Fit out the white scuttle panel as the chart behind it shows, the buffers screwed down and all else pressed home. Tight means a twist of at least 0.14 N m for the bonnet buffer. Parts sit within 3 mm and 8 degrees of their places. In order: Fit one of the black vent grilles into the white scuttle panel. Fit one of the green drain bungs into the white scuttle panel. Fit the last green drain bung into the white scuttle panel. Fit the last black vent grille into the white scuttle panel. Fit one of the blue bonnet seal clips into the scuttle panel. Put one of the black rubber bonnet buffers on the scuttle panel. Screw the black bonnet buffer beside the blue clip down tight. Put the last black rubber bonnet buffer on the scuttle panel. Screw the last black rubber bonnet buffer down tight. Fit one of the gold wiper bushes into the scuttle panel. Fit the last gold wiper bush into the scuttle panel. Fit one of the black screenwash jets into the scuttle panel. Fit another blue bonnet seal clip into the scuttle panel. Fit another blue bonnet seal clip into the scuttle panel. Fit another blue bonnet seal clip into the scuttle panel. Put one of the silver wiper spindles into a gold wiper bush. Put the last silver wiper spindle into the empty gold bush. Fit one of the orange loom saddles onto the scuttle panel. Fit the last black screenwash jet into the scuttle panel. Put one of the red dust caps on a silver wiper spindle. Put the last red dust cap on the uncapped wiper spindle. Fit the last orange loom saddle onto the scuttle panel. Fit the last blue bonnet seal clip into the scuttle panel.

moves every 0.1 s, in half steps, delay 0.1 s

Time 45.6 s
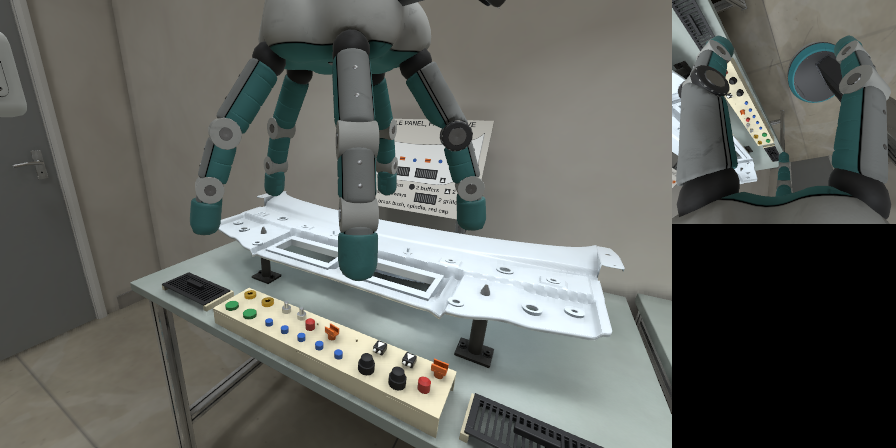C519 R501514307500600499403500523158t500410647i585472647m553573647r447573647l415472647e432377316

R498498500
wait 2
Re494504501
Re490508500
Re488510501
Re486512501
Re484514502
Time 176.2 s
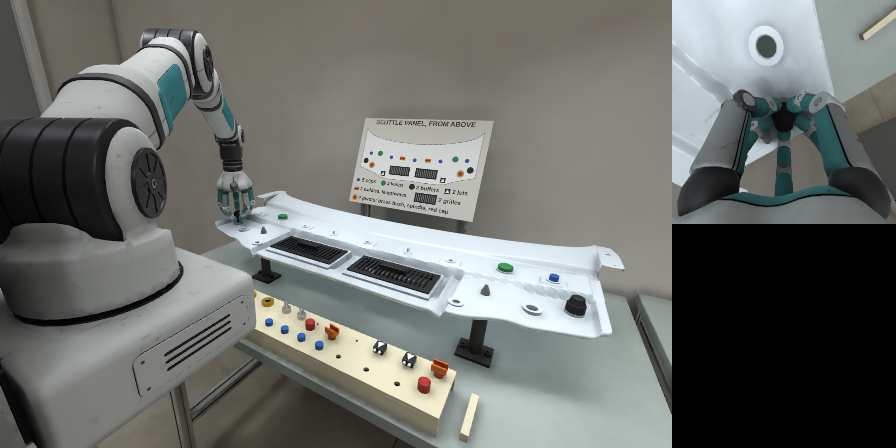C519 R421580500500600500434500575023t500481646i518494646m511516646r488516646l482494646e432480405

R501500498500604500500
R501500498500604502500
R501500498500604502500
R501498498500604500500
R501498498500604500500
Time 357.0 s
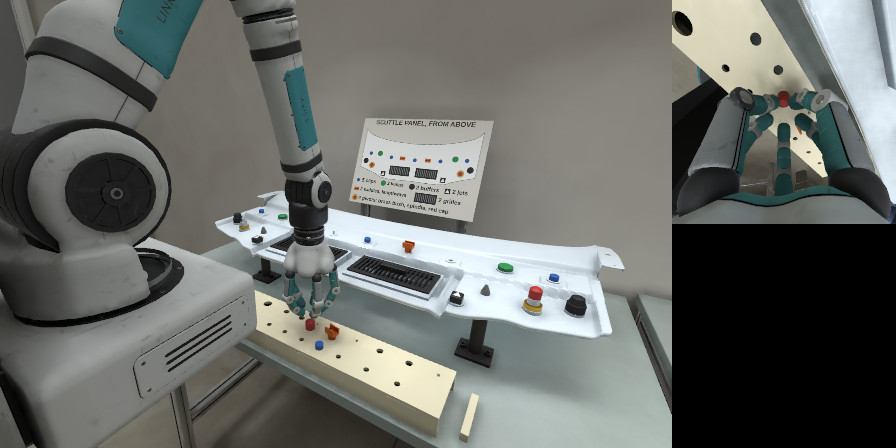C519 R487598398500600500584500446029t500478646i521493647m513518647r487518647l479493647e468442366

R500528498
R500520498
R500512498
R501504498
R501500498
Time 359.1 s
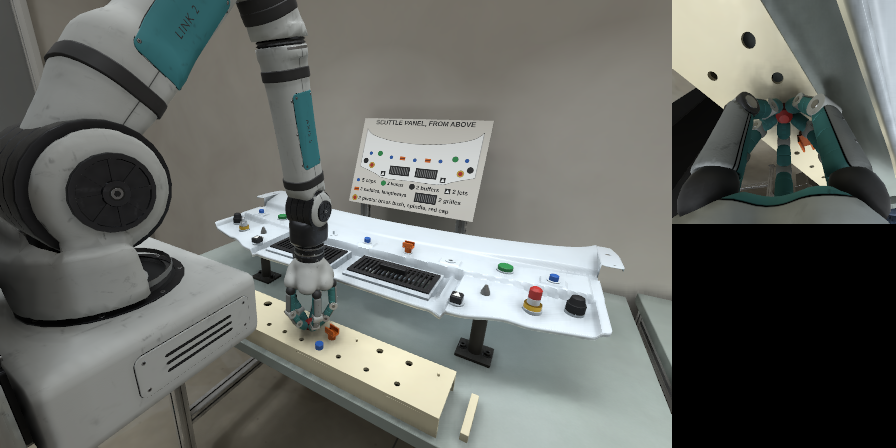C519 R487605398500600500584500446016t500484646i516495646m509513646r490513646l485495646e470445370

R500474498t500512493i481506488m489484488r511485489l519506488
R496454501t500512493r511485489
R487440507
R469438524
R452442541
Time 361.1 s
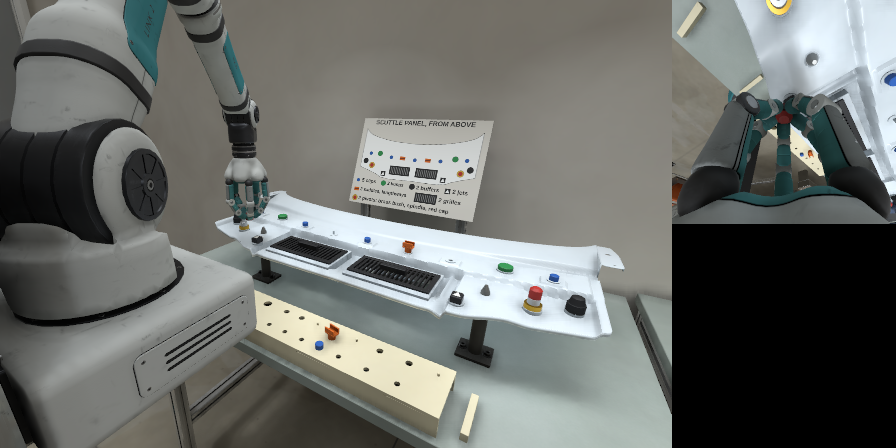C519 R440563463500600499584499446015t500485645i515495646m509513646r491512646l486495646e440446379

R464488577
R470490563
R477492549
R485494532
R490498519
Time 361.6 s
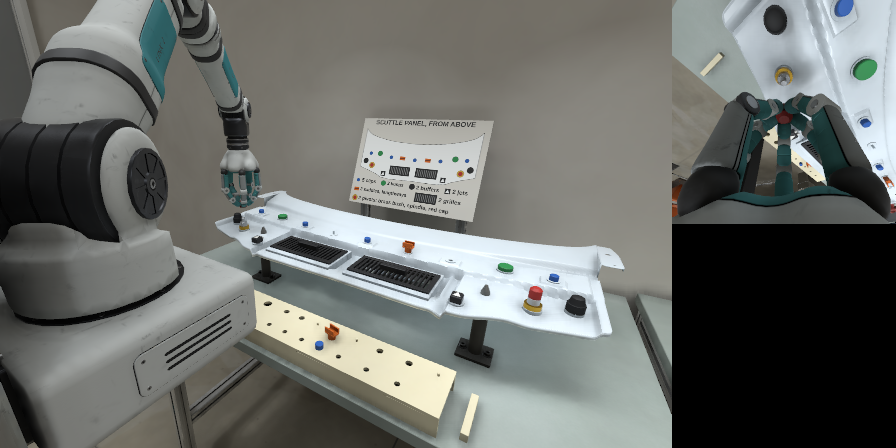C519 R432561482500600499584500446015t500485645i515495646m509513646r491512646l486496646e437455390

R493500512
R496502507502500500500
R498504500
R501506496
R502504493
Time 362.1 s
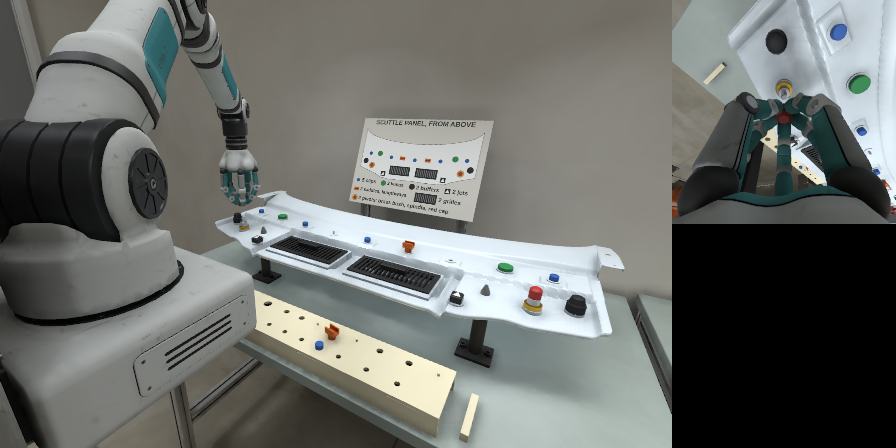C519 R430562484500600500584500446015t500485645i515495646m509513646r491512646l486496646e437457391

hold
hold
hold
R500506498
R500514498502500501500
R501524498
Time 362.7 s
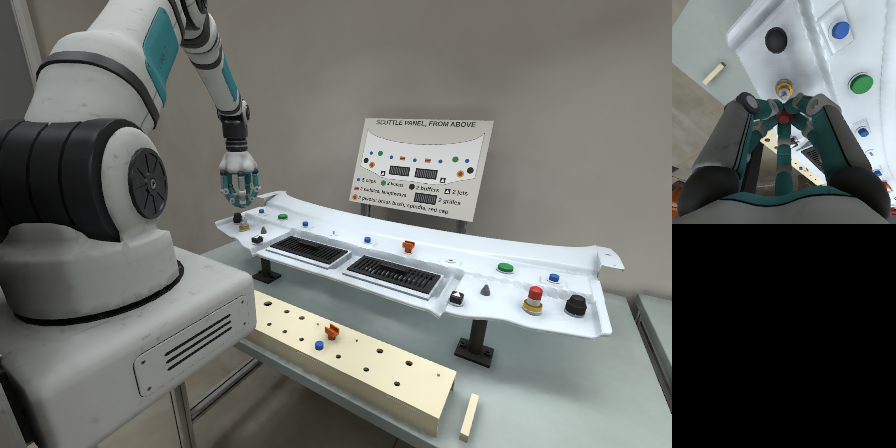C519 R430564484500600500584500446015t500485645i515495646m509513646r491512646l486496646e437457392

R501528498502500501500
R501524496
R501514496500500502500i482506489r510485490l518505489
R501510496
R501510498
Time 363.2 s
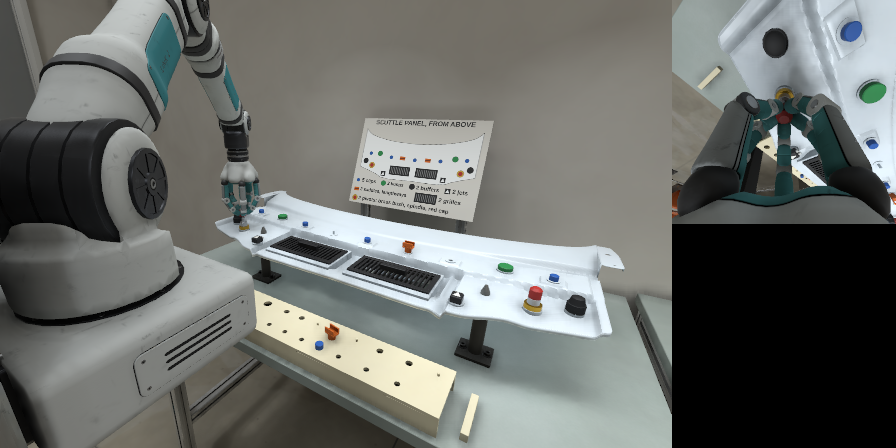C519 R430570484498600501584502446015t500485645i515495646m509513646r491512646l486495646e437459393

R501510498
R501506498
R500502498
hold
hold
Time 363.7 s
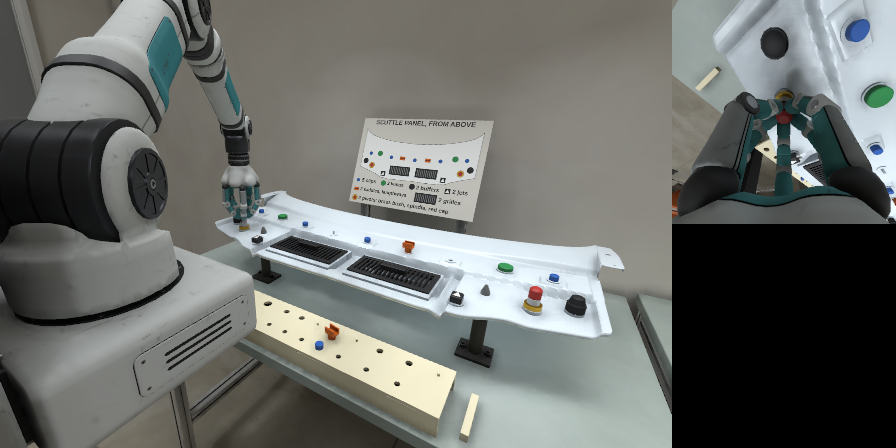C519 R430573484498600501584502446015t500485645i515495646m509513646r491512646l486495646e437460394

hold
R501504496
R501510496
R501512498
R501512498
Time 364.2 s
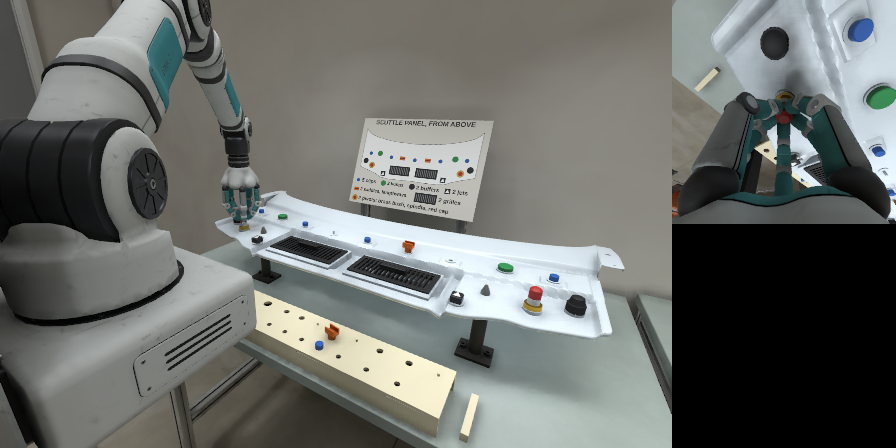C519 R430574484498600501584502446015t500485645i515495646m509513646r491512646l486495646e437461394

R501516496
R501518496m490485490r512486489l518507489
hold
hold
R500510498
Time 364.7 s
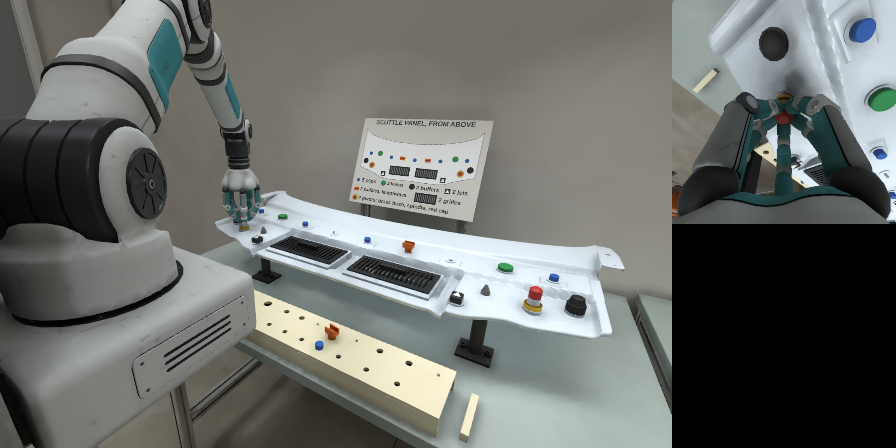C519 R430575484498600502584502446014t500485645i515495646m509513645r491512645l486496646e437461395

R500504498
R501502496m489485489r511485489l519506488
R501498496
hold
hold
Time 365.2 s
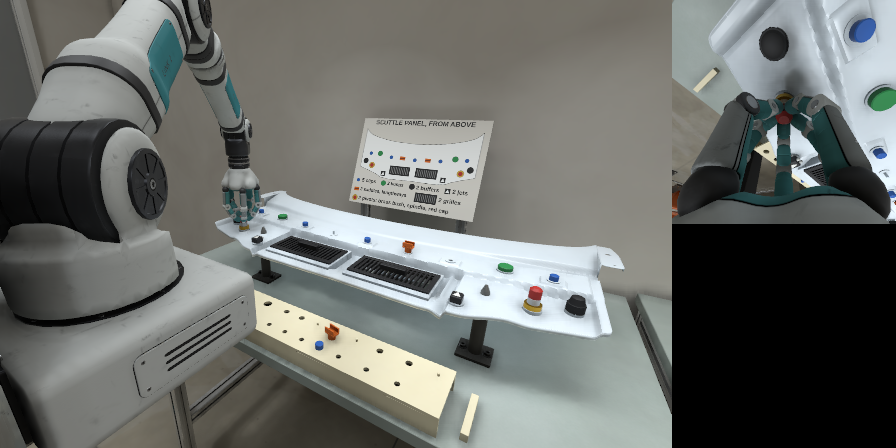C519 R430575484499600501584502446015t500485645i515495646m509513646r491512646l486495646e437461395

Rt500506497i490503495m494492495r506492495l510503495
Rt500501500i499500500m500499500r500499500l501500500
R500498498t500499500i501500500m500501500r500501500l499500500
Rr500501500
Rt500499499i500500499m500500499r500500499l500500499
Ri501499499m501500499r500500499l499500499
Rt500495500i505498500m503503500r497504500l495498500
Rt500495501i506498500m504505500r496505500l493498500
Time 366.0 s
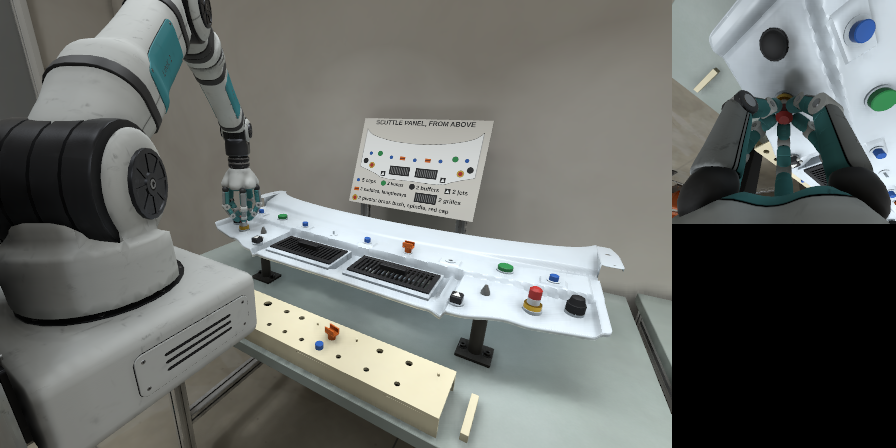C519 R430575484499600501584502446020t500482645i517495646m510515646r489514646l483495646e437461395

Rt500495501i505498501m504504501r497505501
Rm502502501l497499501
R501490496
R501480496
R504470491500498500500t500499500i501500500m501501500r499501500l499500500
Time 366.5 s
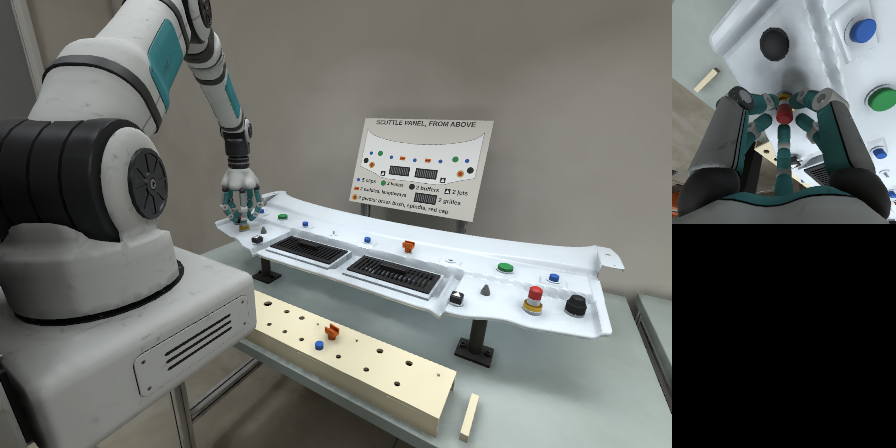C519 R430574484498600501584502446031t500477646i522493646m514519647r486519647l477493647e437460394

R510462481500494500500
R521466462502486500500
R532482438502480500500
R542494421500474498500
R548500412500468498500
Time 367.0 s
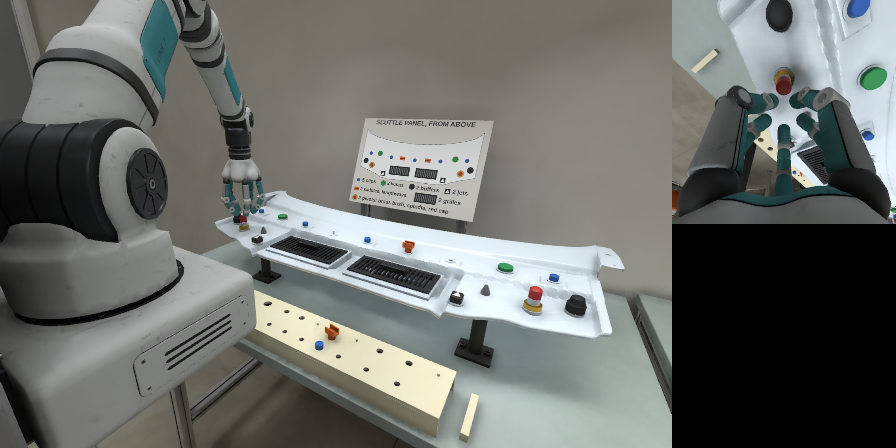C519 R436567474499600502590502457033t500476646i523493646m515520647r485520647l476493647e440450384

R549502407500466498500
R551502405498468499500
R551500405498468499500
R551500405500466500500
R551502405500466498500
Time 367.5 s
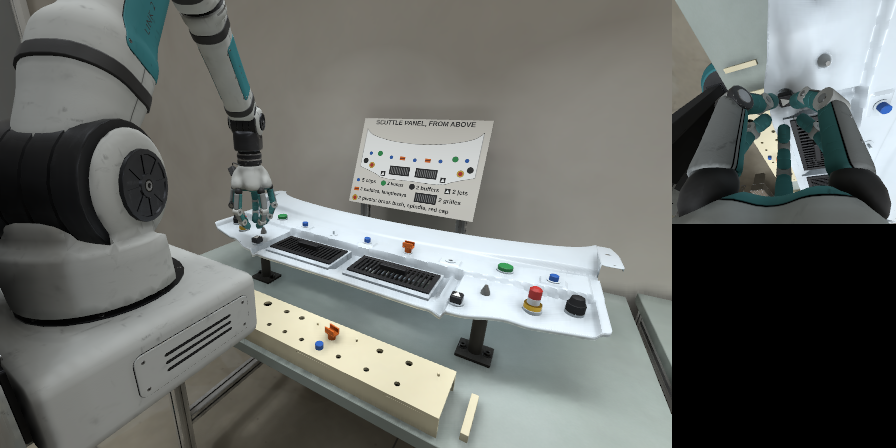C519 R449568449499600501599501487033t500476646i523493646m515520647r485520647l476493647e445438368

R551504405498468499500
R553506408498468499500
R556510412500466498500
R559518413500466498500
R562524417498466499500
